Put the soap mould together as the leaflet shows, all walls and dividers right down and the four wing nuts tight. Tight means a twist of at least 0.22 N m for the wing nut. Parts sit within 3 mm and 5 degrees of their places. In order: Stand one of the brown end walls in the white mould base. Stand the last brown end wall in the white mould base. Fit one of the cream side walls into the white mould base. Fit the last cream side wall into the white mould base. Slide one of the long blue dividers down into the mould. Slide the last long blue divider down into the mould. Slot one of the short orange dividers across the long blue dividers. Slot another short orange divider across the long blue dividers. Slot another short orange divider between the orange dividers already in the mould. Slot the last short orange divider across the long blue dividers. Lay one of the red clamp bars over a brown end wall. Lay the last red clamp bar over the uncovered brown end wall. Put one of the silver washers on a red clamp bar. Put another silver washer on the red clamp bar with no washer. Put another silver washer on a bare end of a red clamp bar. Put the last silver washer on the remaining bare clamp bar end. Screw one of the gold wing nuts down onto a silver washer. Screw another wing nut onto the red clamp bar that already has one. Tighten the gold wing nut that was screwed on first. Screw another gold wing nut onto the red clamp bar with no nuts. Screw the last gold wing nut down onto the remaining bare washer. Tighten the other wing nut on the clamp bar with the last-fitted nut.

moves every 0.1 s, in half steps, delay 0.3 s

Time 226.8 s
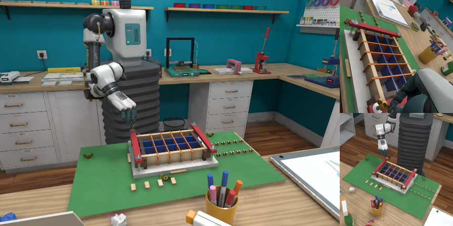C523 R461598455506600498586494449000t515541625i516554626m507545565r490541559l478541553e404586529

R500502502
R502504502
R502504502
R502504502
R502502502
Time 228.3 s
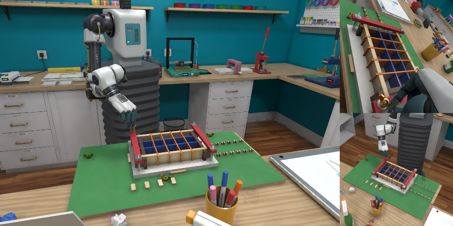C523 R460601456503600499586497449000t515541624i516558627m507545565r490541559l478541553e404587531

R467498513500498502500i500518497m500500503l500499502
R471496523i501513498m499500506r499500503l500500502
R483498533500500500500l500500502
R500498538i501499500r500500502
R518498539i501495501m500500502r500500502l500500502
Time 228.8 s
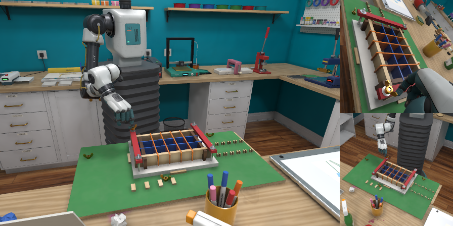C523 R453602459500600500586500450029t515519624i515583624m507544569r490541562l478539555e397586531

R535498529i502493502
R541498516i503492502l500500502
R542500500i504491502r500499501
R538500490i504493501
R529502481r500499501
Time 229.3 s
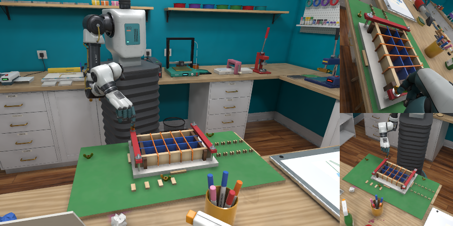C523 R455601465500600499586499448031t515517624i513584624m506544574r490541565l478540558e401588539

R517502473l501500500
R497502472i502509502
R481502475i501512502
R466500489i499504500
R462498504i498500500
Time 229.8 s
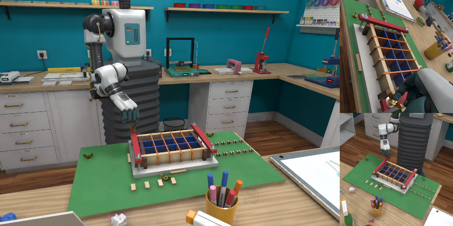C523 R460601460500600499586500449025t515518624i517571625m506544574r490540566l478539559e409588536

R471496521
R483496535
R498498540
R514498539i500495499
R529498529i500494499
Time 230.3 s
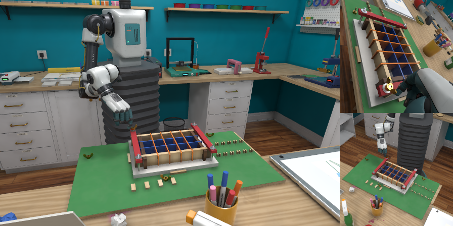C523 R453602460500600500586500449029t515517624i515580626m506544574r490540566l479539559e395586532

R539498516i501495499
R540498498
R537498481i501501500
R523500469i500503501
R510500462i500506501
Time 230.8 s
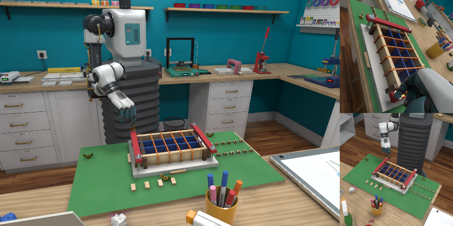C523 R457602466500600500586500449026t515517624i515572624m506544574r490540566l479539559e403589540

R491500464i499508501
R479498467i499508501
R469498479i498510501
R462500494i498507501
R467498517i498501500
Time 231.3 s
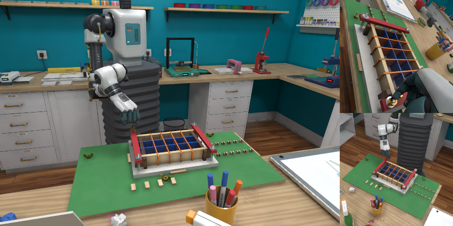C523 R460602460500600500586500450025t515517624i517571625m506544574r490540566l479539559e407588534

R477498531i499497500
R494498540i500494500
R510498540i501492500
R527498531i502491500
R537498520i502492500
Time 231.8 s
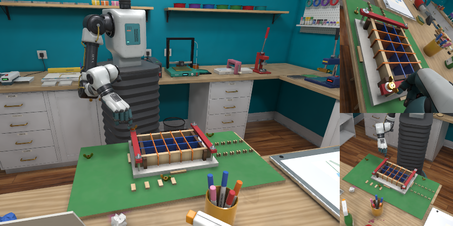C523 R452602461500600500586500449032t515517624i513584626m506544574r490540566l479539559e394587533

R542498502i502496500
R539498486i501499500
R527498469i501502500
R512498462i500504500
R494498462i499506500
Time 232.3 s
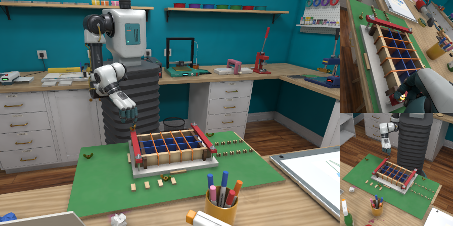C523 R459602466500600500586500449025t515517624i515571625m506544574r490540566l479539559e406589541

R479498467i499508500
R469498479i498510501
R462500494i497509501
R467498515
R475498529i498498500
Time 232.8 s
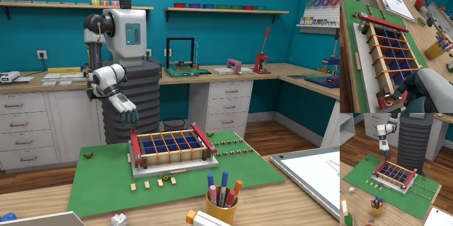C523 R458602458500600500586500450027t515518624i516576625m506544574r490540566l479539559e405587533

R490498538i500495500
R506498540i501493500
R525498535i502491500
R535498523i502491499
R538498504i502494499
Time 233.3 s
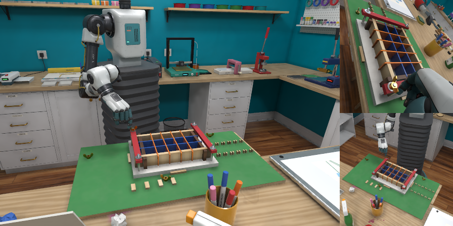C523 R452603463500600499586500449031t515517624i513583626m506544574r490540566l479539559e394587535

R535498487
R523498487i501501501
Ri500504501
Ri500506501
Ri500507501
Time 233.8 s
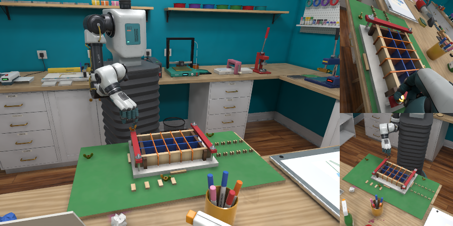C523 R459602465500600500586500449024t515517624i515570624m506544574r490540566l479539559e407589540

Rt500501500i499505501
R502492502t500512500i499491501
R496480506
R488468500500504500500t500512500i500492500
R478460489500510500500t500504500i500495499
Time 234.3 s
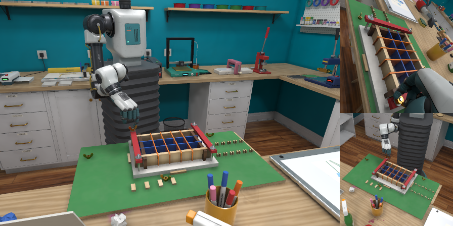C523 R460602465500600500586500449025t515518624i516572625m506544574r490540566l479539559e408588540

R463468472500520500500t500503500
R448482456500528500500t501502499i501493498
R438494447500534500500t502513496i503484495m500500498r500500498l500500498
R436496445500536500500t501505499i501495499m500500499r500500499l500499500
R436498445500536500500t501512496i501491496m500500497r500501498l500500498
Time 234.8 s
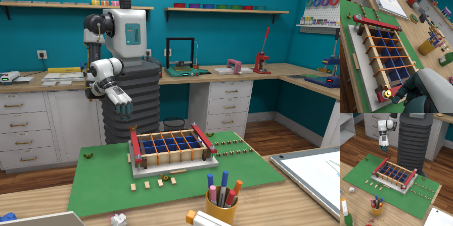C523 R453595461500600500580500441007t515531624i515562625m506544574r490540566l479539559e402588535

R436496445498538500500t499494502i498510503m500500501r500500501l500500501
R436498445498538500500m500500502
R436498445500536500500m500500502
R436506445500536502500r500500501
R436518445498536502500
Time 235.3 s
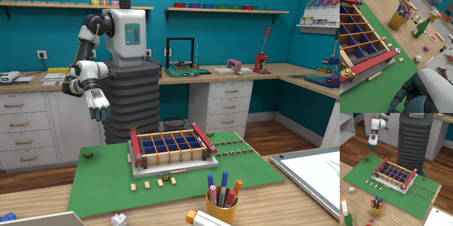C523 R434595445500600500554500416000t515535623i516558624m506544573r490540565l479539559e375578523

R450544458498528500500
R471574477500516500500
R490582492500508502500
R500570498
R504542502
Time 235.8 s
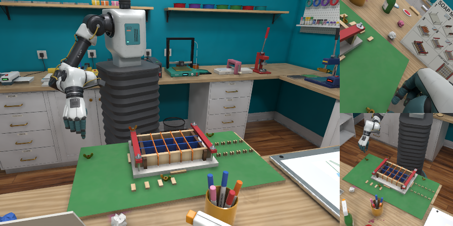C523 R420602433500600500530500405005t515532624i516561625m506544574r490540566l478539559e367572520

R502518502498500500500
hold
hold
hold
hold
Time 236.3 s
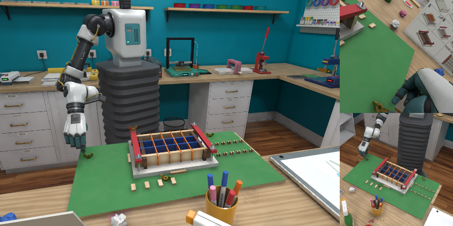C523 R419615432500600500528500404005t515532624i516561625m506544574r490540566l478539559e373578525

R504508502
R502520502502502500500
R502526502
R502522500
R502514500
hold
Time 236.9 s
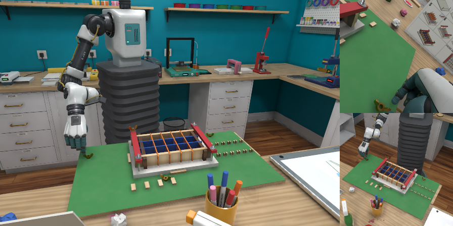C523 R419618432500600500528500404005t515532624i516561625m506544574r490540566l478539559e374578526

hold
hold
Rt500505500i501496500
hold
Ri500496500
Rt500504500i500496500
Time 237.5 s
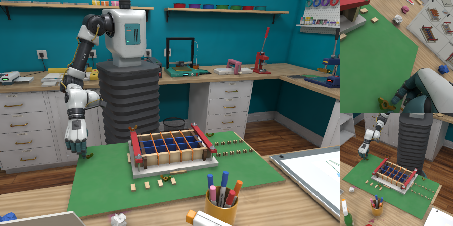C523 R419621432500600500527500404005t515532624i516561625m506544574r490540566l478539559e375579527

Rt500504500i500496500
Ri501495500
Rt500504500
Rt500503499i501496499r500500499
Rt501506498i501494497m500500497r500500497l501500498
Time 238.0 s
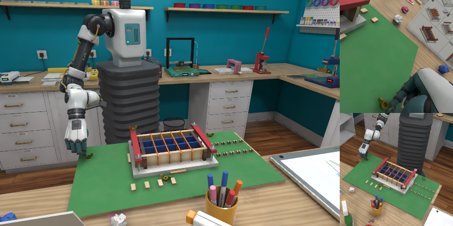C523 R419621432500600500527500404000t515539624i516555626m506544574r490540566l478539559e375579527

hold
Rt501508498i501492498m500500497r500500497l501500497
Rt500508498i501492498m500500497r500500497
Rm500500497l500500498
Rm500500497r500500497l500500498
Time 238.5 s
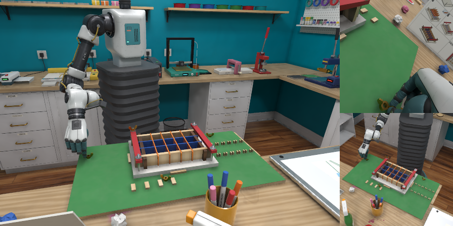C523 R419621432500600500527500404000t515540624i517554625m506544572r490540564l479539558e375579527

hold
R502482502m500500497r500501498l500501498
R502456502
R502426500
R500402500t501508497r500501499l500501499
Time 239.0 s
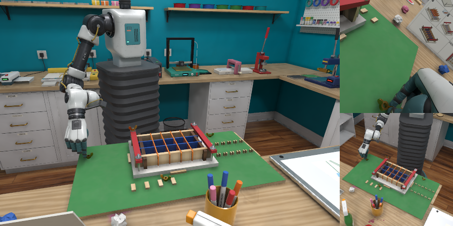C523 R419620432500600501527501404000t515540625i516553626m506544567r490540560l479540554e375579526

R514396495500498500500
R537406485500496500500
R563432473500492500500
R586468461500490500500
R602492454498488498500
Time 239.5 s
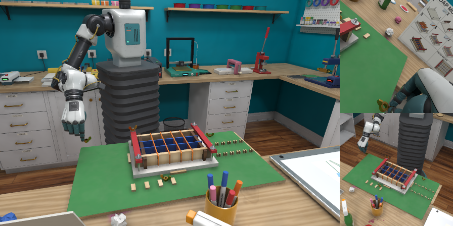C523 R421600431500600500528500404000t515540624i516553626m506544566r490541558l478541553e369574520

R606498454498488498500
R606498454498486500500
R606496454496486500500
R602496456496488500500t502507498
R602496456496488500500
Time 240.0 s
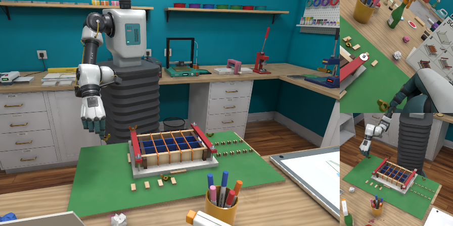C523 R445594420501600500538499407000t515540624i516553626m506544566r490541558l478541553e400578510

R588498461498490500500
R565502473498492498500
R537510485
R512522494
R502522500498500500500
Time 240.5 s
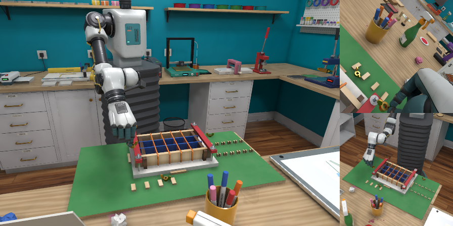C523 R470594409501600499548498412000t515539624i516553626m506544566r490541558l478541553e427569502

hold
R500500504
hold
hold
hold
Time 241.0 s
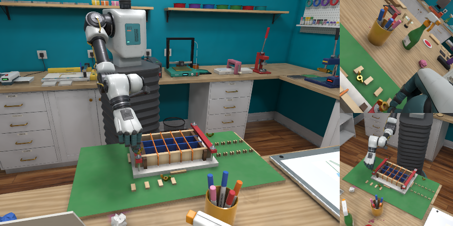C523 R473598407502600498549497413000t515539624i516553626m506544566r490541558l478541553e431567501

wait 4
R498498504498500496500
R498498502498500494500
R498500502
R500500502500500498500
R502502504
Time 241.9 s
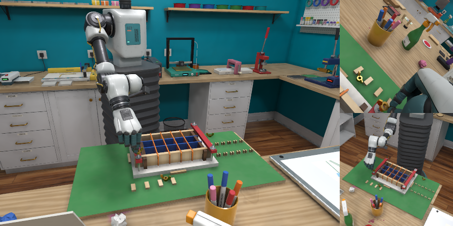C523 R473599407504600497549496413000t515539624i516553626m506544566r490541558l478541553e430568501

R502500504
R500502504
R500502502
R500504502
R500502502
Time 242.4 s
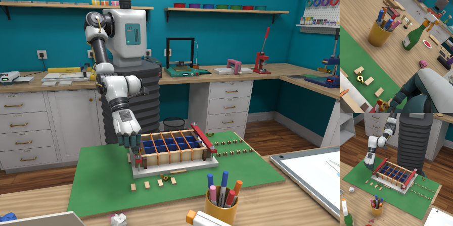C523 R473600407505600497549495413000t515539624i516553626m506544566r490541558l478541553e429568502

hold
hold
R500496504
hold
Rt502506498i501494498
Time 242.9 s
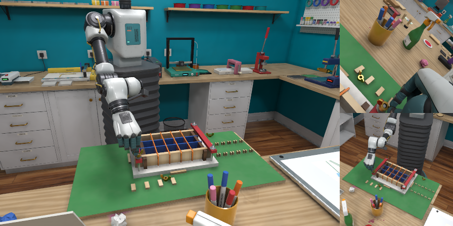C523 R473601407505600497549495413000t516540624i516553626m506544566r490541558l478541553e429569502

R498496508500500502500t500502499i500498499
R496498512502500504500t500499500i500501500
R493498516504500504500t500496500i500502499
R491498520504500504500t500493500i500503499
R491498520502500504500t500484500i499514498m500500502r500499503l500498502
R489498520502500504500t499480500i499521497m500501504r500499504l500498503
R481498523i499520496m500500504l500499502
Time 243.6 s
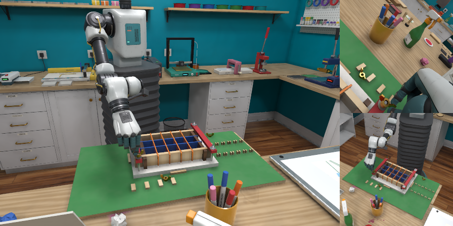C523 R472601409502600499549498413000t516537624i516561626m506544566r490541558l478541553e429570503

R477498529i500511499m500499505r500500504l500500502
R487498533t500497500i500500501m500499505l501500502
R500496538i500494502
R519498535i500490502r500500502l500500502
R531500527i501490501l500500502
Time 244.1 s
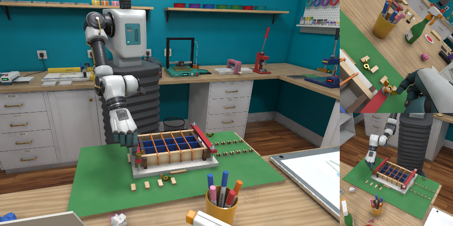C523 R468602414501600499549499413031t515518624i515584623m506543571r490540563l478540556e426573506

R537498514i502491501
R540498498i502493500
R533496479l500500501
R521498469i501501500
R503498464i500504500
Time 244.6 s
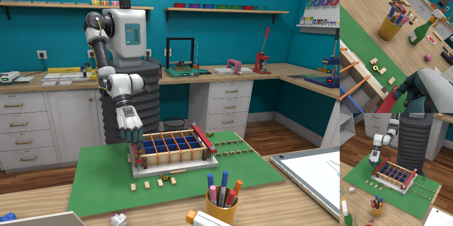C523 R473602420501600500549499413026t515517624i515573626m506543574r490540566l478539559e429575511

R485498467i500507500
R471496477i499509500
R462496488i499509501
R460496506i498509501
R463498523i498504500
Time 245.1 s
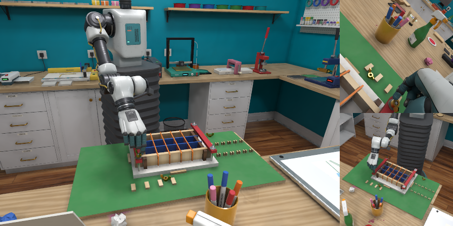C523 R475602412501600500549500413024t515517624i517570625m506543574r490540566l478539559e432570505

R479496535i498500500
R494496540i499497500
R514498539i500494500
R527498531i501492499
R537496518i501490499
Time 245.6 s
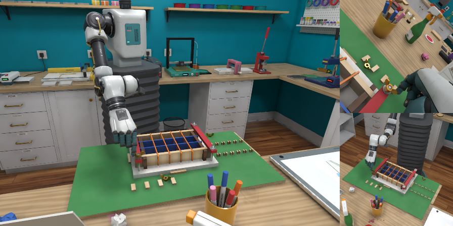C523 R467602415501600500549499413031t515517624i514584626m506543574r490540566l478539560e425574507

R540496502i502492499
R537498483i502495500
R525498471i502499501
R509498466i501502501
R491498466i500505501
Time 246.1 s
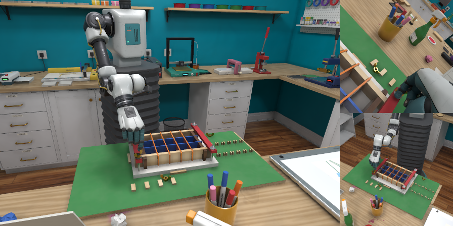C523 R474602419500600500549500413026t515517624i514573624m506543574r490540566l478539560e430574511

R475498473i499507501
R465498485i499509501
R460496500i498509501
R463496519
R475496533
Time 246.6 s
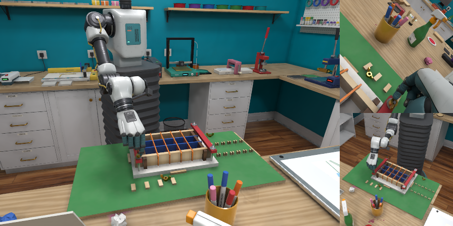C523 R474602412501600500549500413025t515517624i517571625m506543574r490540566l478539560e431570504

R490498540i499497499
R508498540i500495499
R523496535i500493499
R535496521i501492500
R542496506i502492500
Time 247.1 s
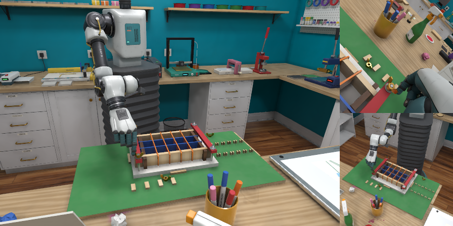C523 R468602417501600500549499413031t515517624i514583625m506543574r490540566l478539560e425574508

R539498488
R529498475
R513498467
R497498464i500504501
R479498471i500506501
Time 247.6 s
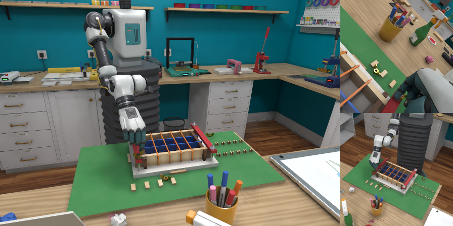C523 R475602418500600500549500413025t515517624i515571625m506543574r490540566l478539560e431574510

R467496481i499508501
R460496496i499508501
R459496512i498506500
R471498529
R484496539i499498500
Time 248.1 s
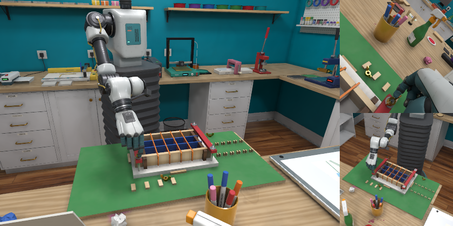C523 R473603411501600500549500413027t515517624i516576626m506543574r490540566l478539560e430570504

R504496540i499495500
R519498537i500493500
R533498525i501491499
R540498512i502491499
R540496494i502493500
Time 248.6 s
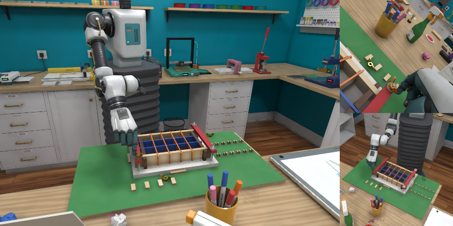C523 R468603418501600500549499413031t515517624i513583626m506543574r490540566l478539560e425575509

R533496477
R517498467i501500501
R501498464i500504500
R483498469i500506501
R471498477i499508501
